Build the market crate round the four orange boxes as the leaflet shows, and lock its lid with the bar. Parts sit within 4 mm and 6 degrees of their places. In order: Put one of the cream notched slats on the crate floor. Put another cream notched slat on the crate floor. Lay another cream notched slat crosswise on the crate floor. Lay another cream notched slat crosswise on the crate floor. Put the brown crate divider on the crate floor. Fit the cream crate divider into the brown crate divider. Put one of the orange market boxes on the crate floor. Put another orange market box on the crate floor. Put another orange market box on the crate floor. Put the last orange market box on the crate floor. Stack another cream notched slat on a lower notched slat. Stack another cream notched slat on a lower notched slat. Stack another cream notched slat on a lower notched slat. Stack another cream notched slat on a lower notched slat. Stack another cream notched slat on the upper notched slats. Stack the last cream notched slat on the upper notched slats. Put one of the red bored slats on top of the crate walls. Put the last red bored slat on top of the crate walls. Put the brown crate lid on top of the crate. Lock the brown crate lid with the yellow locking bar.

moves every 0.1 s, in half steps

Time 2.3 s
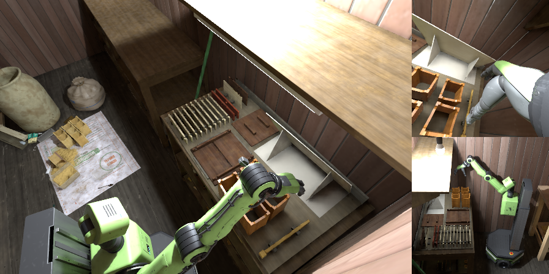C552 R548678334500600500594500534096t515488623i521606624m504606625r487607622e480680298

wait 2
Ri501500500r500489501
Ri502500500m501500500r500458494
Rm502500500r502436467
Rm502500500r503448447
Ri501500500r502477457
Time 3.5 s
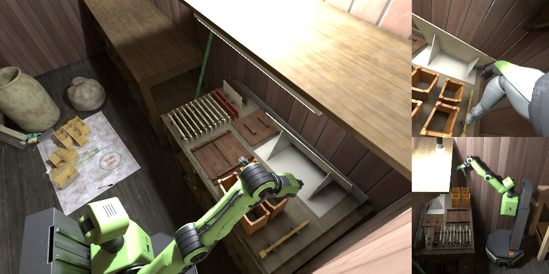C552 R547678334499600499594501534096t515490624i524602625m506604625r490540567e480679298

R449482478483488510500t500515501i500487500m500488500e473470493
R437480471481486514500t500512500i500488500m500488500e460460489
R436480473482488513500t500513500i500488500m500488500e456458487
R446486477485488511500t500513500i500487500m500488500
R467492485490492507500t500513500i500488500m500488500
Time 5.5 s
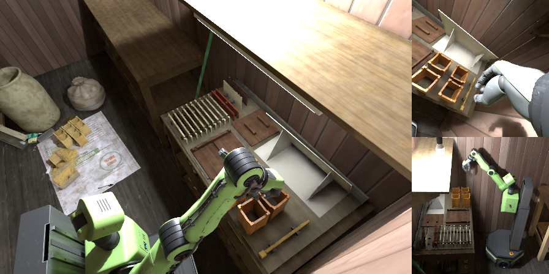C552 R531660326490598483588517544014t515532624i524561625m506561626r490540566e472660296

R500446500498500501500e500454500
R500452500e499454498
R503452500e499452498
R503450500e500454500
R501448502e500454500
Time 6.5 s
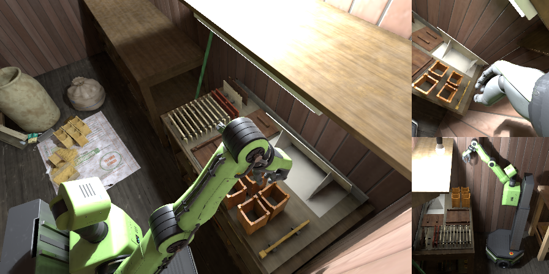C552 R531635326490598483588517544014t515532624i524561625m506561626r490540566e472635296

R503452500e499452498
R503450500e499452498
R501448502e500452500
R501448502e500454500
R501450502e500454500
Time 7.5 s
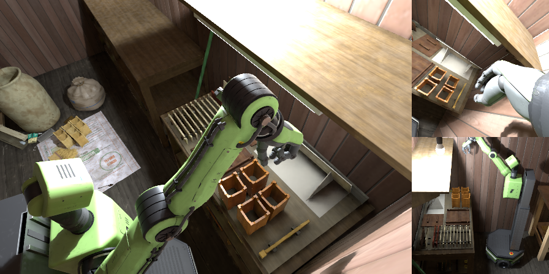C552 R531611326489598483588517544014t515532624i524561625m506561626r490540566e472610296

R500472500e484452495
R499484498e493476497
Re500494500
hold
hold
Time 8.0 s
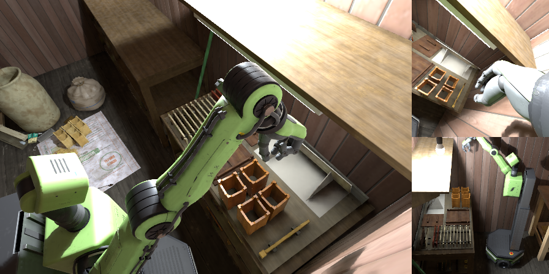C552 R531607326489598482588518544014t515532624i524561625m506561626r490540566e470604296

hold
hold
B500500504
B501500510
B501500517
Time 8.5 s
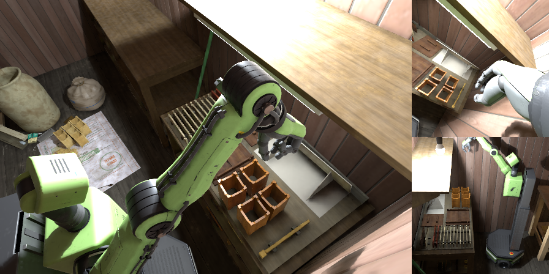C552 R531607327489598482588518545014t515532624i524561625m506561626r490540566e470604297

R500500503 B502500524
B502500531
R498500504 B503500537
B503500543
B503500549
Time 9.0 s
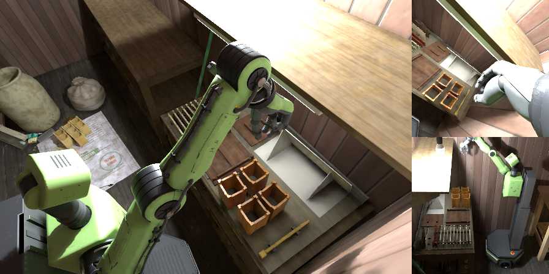C552 R528607344491598481582518555014t515532624i524561625m506561626r490540566e472604306

B503500555
R498498501 B504500560
B505500565
B505500570
B505500574
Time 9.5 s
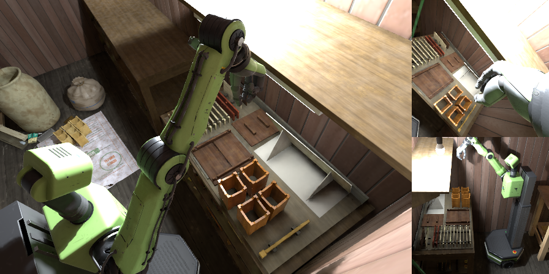C552 R518607374496598480568518571014t515532624i524561625m506561626r490540566e471604325

R498500501 B505500578
B505500581
B506501583
R498500501 B506501586
B506501588
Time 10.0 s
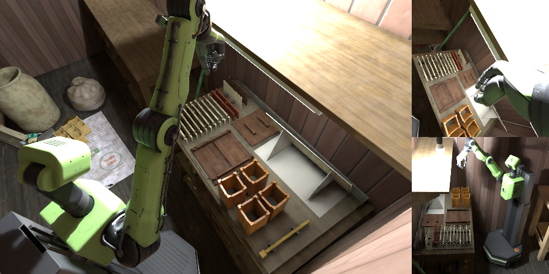C552 R495607408502598479545518588014t515532624i524561625m506561626r490540566e464604348

B506501589
R497498500 B506501590
B506501590
B506501589
B506501588
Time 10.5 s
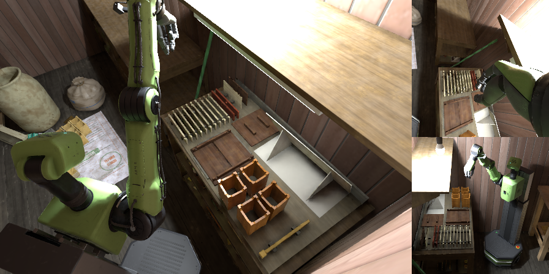C552 R459607437508598481515518597014t515532624i524561625m506561626r490540566e449605370

B506501587
B506501585
B506501582
B505501580
B505501576
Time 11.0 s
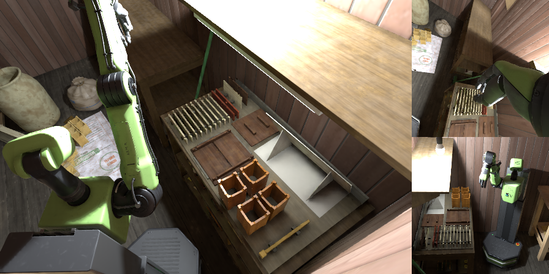C552 R418607452514598484485518597014t515532624i524561625m506561626r490540566e429605386

B504501572
R502498499 B504501568
B504501563
B504501557
B504500552
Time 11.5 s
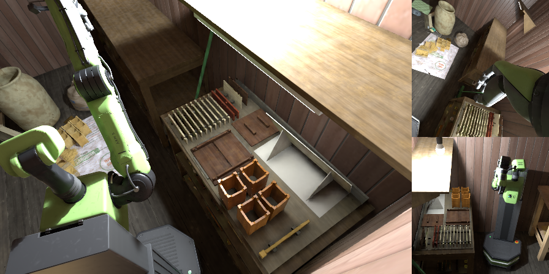C552 R384607455517598488462518591014t515532624i524561625m506561626r490540566e410605393

B503500546
R502500499 B502500541
B502500535
B502500528
B501500521
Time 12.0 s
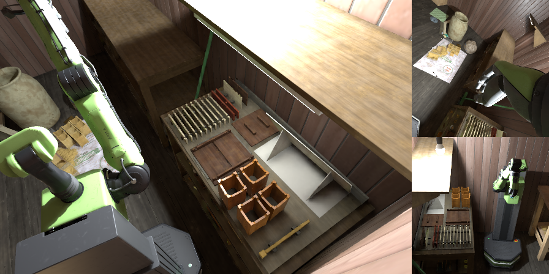C552 R364607453519598490450518585014t515532624i524561625m506561626r490540566e399604395

R502500503 B501500514
R506500501 B501500508
B505500500
B518500491
B534500481
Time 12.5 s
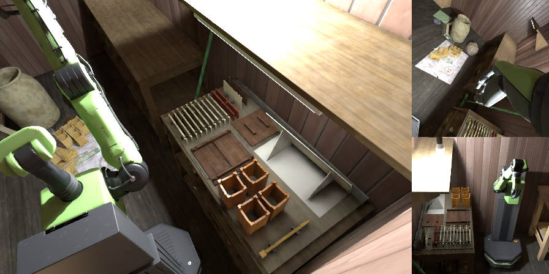C552 R361606454519598491448517584014t515532624i524561625m506561626r490540566e397604397

R494504512 B546499473
R496508515 B548499471
B542499476
B527500484
R502492486
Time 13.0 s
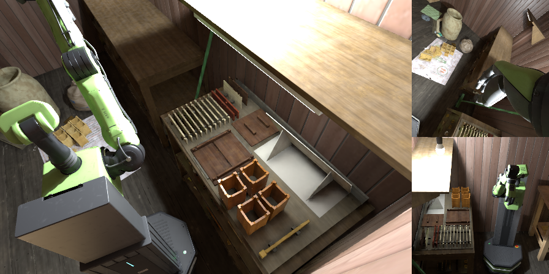C552 R363608478518598489455518587014t515532624i524561625m506561626r490540566e395603416

hold
hold
hold
hold
hold
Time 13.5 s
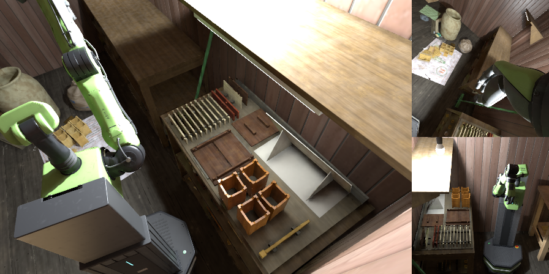C552 R364607477518598489455518588014t515532624i524561625m506561626r490540566e395604416

hold
hold
hold
hold
hold
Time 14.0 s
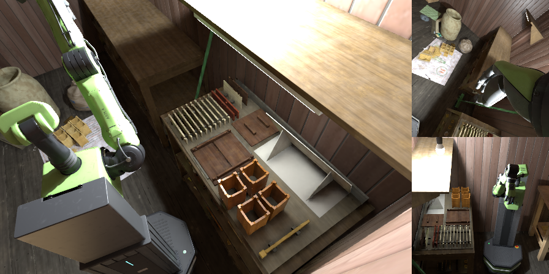C552 R364607477518598489455518587014t515532624i524561625m506561626r490540566e395604416

R500492500e500492500
R500476500e500478500
R500462500e500462500
R500460500e500458500
R500468500e500468500
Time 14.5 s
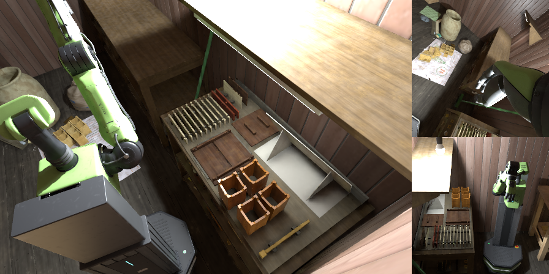C552 R364600477518598489455518587014t515532624i524561625m506561626r490540566e395598416

Re500484500
hold
hold
hold
hold
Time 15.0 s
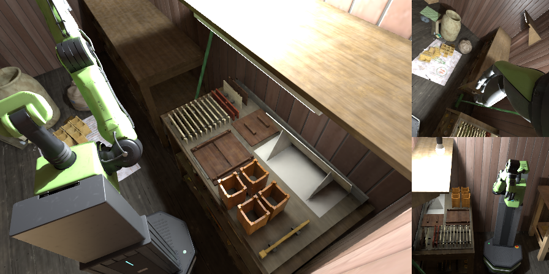C552 R364599477518598489455518587014t515532624i524561625m506561626r490540566e395596416

R501506522504498502500
R504514549508494504500e499536546
R506526572512492506500e495566575
R508536583515492507500
R512542578519492506500
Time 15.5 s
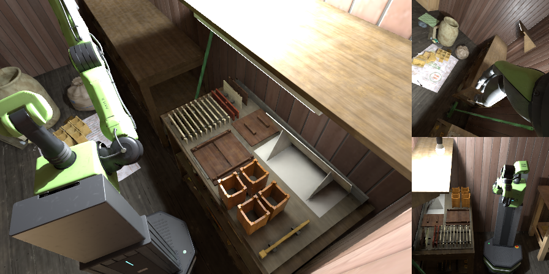C552 R365604492514599500450507586014t515532624i524561625m506561626r490540566e394606429

R517540567522494506500
R518544556524496505500
R521546549524496505500
R521550542525498504500
R524550537526500506500
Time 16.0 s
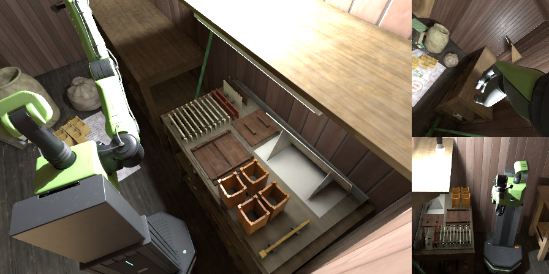C552 R369616507509597522447486584014t515532624i524561625m506561626r490540566e394633445

R527556530529502506500
R530560525531502505500
R534566520532504504500
R535570514534506505500
R537576510536508506500
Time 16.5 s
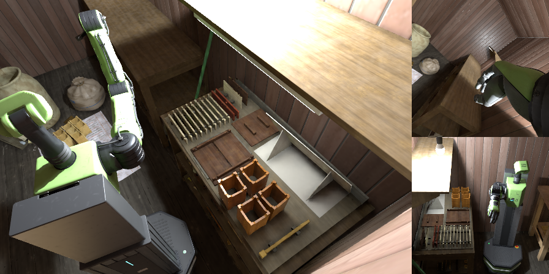C552 R377633513505587549451460577014t515532624i524561625m506561626r490540566e397664451

R541578505536508506500
R542580499536510506500
R544582495537510507500
R544586493537510507500
R546588489537508507500
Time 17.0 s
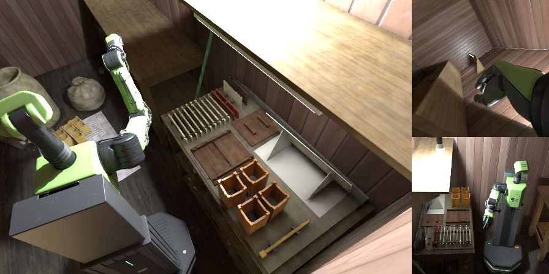C552 R388653513505567574460433563014t515532624i524561625m506561626r490540566e409701444

R547588486535506507500
R546584482532502506500
R543580481528498504500
R540578481526492501500
R539574479522488499500
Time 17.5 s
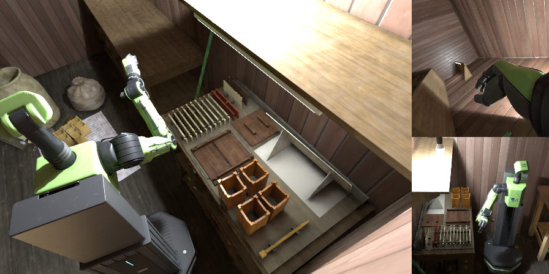C552 R400673509502545589462417542014t515532624i524561625m506561626r490540566e436726423

R539572479518482497500
R540566481515478494500
R540564481510474490500
R539560482507470485500
R536556481501466482500
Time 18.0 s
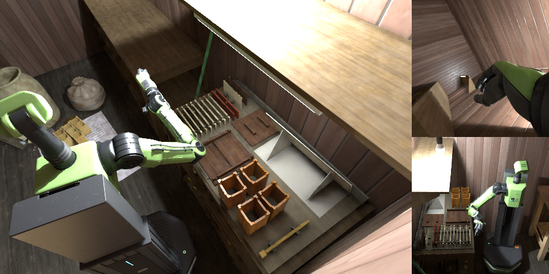C552 R409690505484537592448418524014t515532624i524561625m506561626r490540566e472721405

R533552481499464481500
R532546479496464481500
R530540480493466480500
R530536480490466480500
R531534478489468478500
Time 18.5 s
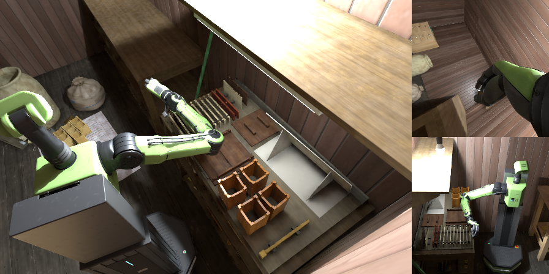C552 R416701499464546582430430509014t515532624i524561625m506561626r490540566e493696400

R532532476489468478500
R534530475488468479500
R536528474488468479500
R536526471486468478500
R535526470486470478500
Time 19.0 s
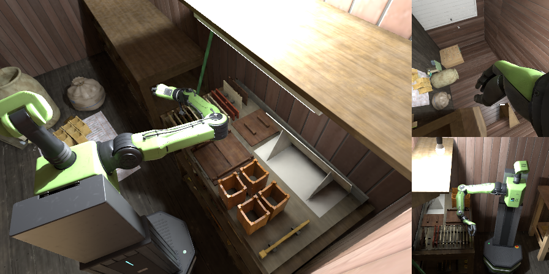C552 R425709492454561564417444493014t515532624i524561625m506561626r490540566e499674403

R536526469484470477500
R538526467484470477500
R539524465484470477500
R539526465482470479500
R537524466482472479500
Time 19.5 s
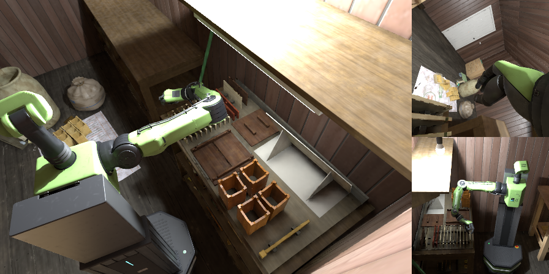C552 R435717482453578541412459477014t515532624i524561625m506561626r490540566e497657409

R537526466482472479500
R537528466481472477500
R534528468482472479500
R520520480489482485500
R507508493
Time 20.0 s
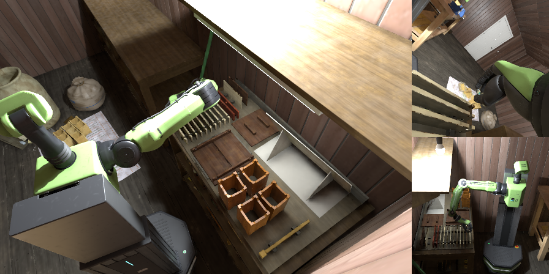C552 R443723474460589522412469464014t515532624i524561625m506561626r490540566e491647418

hold
hold
R513516488493490490500
R527534476484480482500
R530546470482476479500
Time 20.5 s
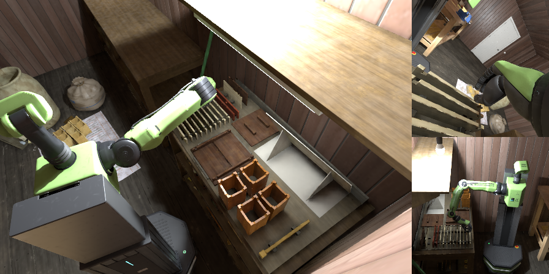C552 R447728471466593512413474458014t515532624i524561625m506561626r490540566e487645422

R525546477485478479500
R520542480489482481500
R515536487492486486500
R507522493496492491500
hold
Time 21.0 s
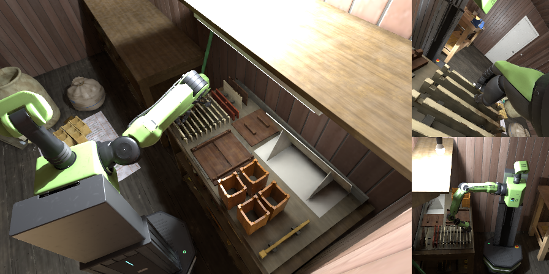C552 R451736467476597502416481449014t515532624i524561625m506561626r490540566e479645430

R500500500
hold
hold
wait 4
R499504506503500498500
R499508513506502495500
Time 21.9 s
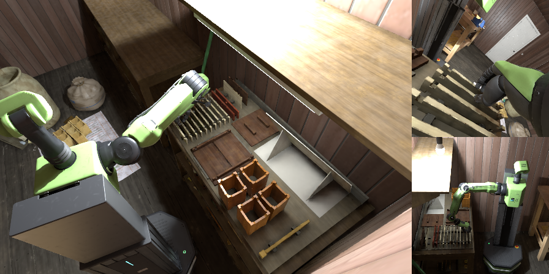C552 R451737467478597503416482449014t515532624i524561625m506561626r490540566e479645431

R498518511508502494500
R498526504508500494500
R497526500505500494500
R497520500504500495500
hold
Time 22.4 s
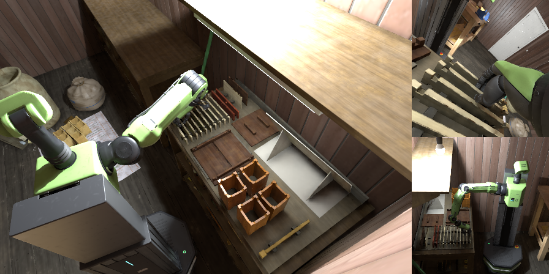C552 R451742468482598508415489448013t515533624i524561625m506560625r490540566e478645432

R500504500
hold
Rm501501500
hold
Rm501502500
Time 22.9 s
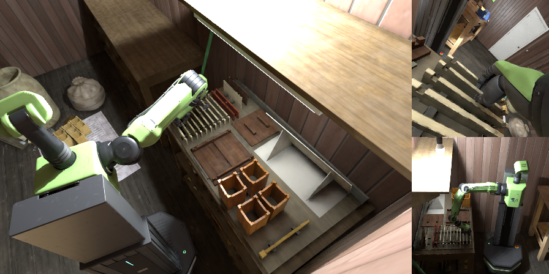C552 R451742469482598508415489448013t515533624i524561625m506561625r490540566e478645432

hold
hold
Rt500501500i500498500m500500501
Rt500504500i500495500m500496501
Ri500495500
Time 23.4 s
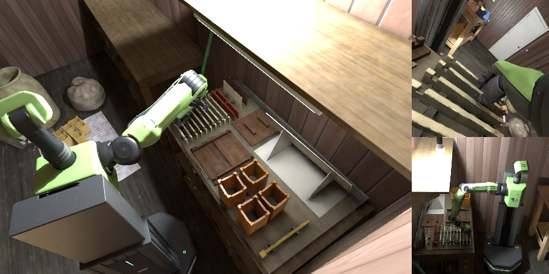C552 R451742468482598508415489448009t515535624i524558626m506559625r490540566e478645432

Rt500504500i500495500m500495500
Rt500499500i500496500m500495500
Rt500502499i500498499m500499499
Rt501507498i499497499m500498499r500500498
Rt501511497i499497498m500498498r500500497
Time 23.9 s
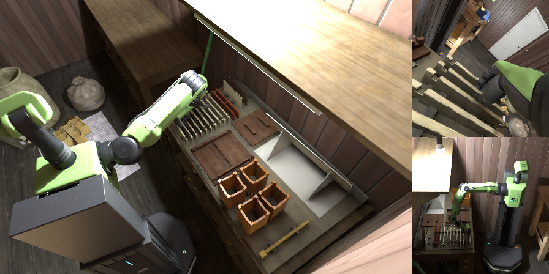C552 R451742468482598508415489448006t515535624i524556626m506556625r490540565e478645432

hold
Ri499496498m500497498r500500497
Rr500500497
hold
Rr500501497
Rr500498499
